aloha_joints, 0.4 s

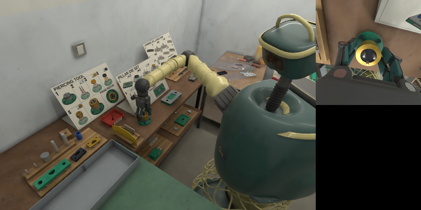R joints 139 89 42 131 91 90 94, 497 -450 53, 0 1 -100, -80 -60 0, 68. Torso joints 529. Base. Camera 605 436 866, -17 -76 -63, -98 22 0
[2.428, 1.551, 0.725, 2.283, 1.593, 1.568, 1.646, 0.61, 0.529, 0.000, 0.000, 0.000]

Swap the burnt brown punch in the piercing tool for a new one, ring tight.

[2.431, 1.551, 0.728, 2.282, 1.598, 1.571, 1.648, 0.75, 0.529, 0.000, 0.000, 0.000]
